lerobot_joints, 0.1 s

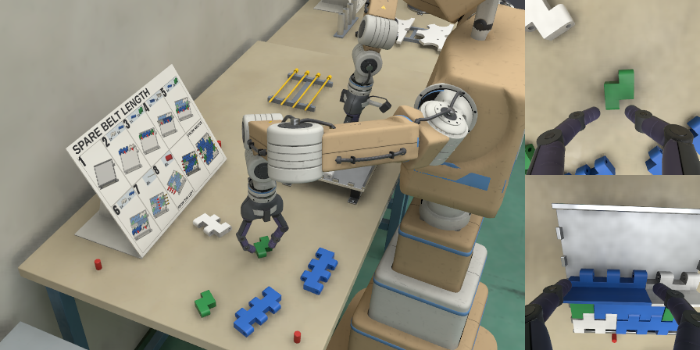R joints 112 -8 -104 111 -69 7 115, 292 -24 958, 12 1 -99, -6 100 0, 101, tips 0 -59 146, 0 58 146. L joints 113 57 -129 116 -66 1 -169, 330 385 897, 0 0 -100, -69 -72 0, 30, tips 0 23 146, 0 -23 146. Torso joints 522. Base. Camera -116 1219 1830, 37 -70 -61, -88 -47 0
{"right_j1.pos": 112.2, "right_j2.pos": -7.6, "right_j3.pos": -104.5, "right_j4.pos": 111.4, "right_j5.pos": -69.1, "right_j6.pos": 6.8, "right_j7.pos": 115.2, "right_grip.pos": 80, "right_thumb_x.pos": 0.0, "right_thumb_y.pos": -59.2, "right_thumb_z.pos": 146.4, "right_index_x.pos": 0.0, "right_index_y.pos": 58.4, "right_index_z.pos": 146.5, "left_j1.pos": 112.5, "left_j2.pos": 57.0, "left_j3.pos": -129.0, "left_j4.pos": 115.8, "left_j5.pos": -66.5, "left_j6.pos": 1.4, "left_j7.pos": -168.7, "left_grip.pos": 24, "left_thumb_x.pos": 0.0, "left_thumb_y.pos": 23.4, "left_thumb_z.pos": 146.0, "left_index_x.pos": 0.0, "left_index_y.pos": -22.9, "left_index_z.pos": 146.3, "t1.pos": 521.5, "forward.pos": 0.0, "left.pos": 0.0, "turn_left.pos": 0.0}

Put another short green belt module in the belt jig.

{"right_j1.pos": 112.2, "right_j2.pos": -7.6, "right_j3.pos": -104.5, "right_j4.pos": 111.4, "right_j5.pos": -69.1, "right_j6.pos": 6.8, "right_j7.pos": 115.2, "right_grip.pos": 80, "right_thumb_x.pos": 0.0, "right_thumb_y.pos": -59.1, "right_thumb_z.pos": 146.4, "right_index_x.pos": 0.0, "right_index_y.pos": 58.8, "right_index_z.pos": 146.4, "left_j1.pos": 111.2, "left_j2.pos": 56.5, "left_j3.pos": -129.0, "left_j4.pos": 115.0, "left_j5.pos": -65.5, "left_j6.pos": 0.8, "left_j7.pos": -168.4, "left_grip.pos": 24, "left_thumb_x.pos": 0.0, "left_thumb_y.pos": 23.9, "left_thumb_z.pos": 146.3, "left_index_x.pos": 0.0, "left_index_y.pos": -23.2, "left_index_z.pos": 146.4, "t1.pos": 521.5, "forward.pos": 0.1, "left.pos": -0.2, "turn_left.pos": 0.0}
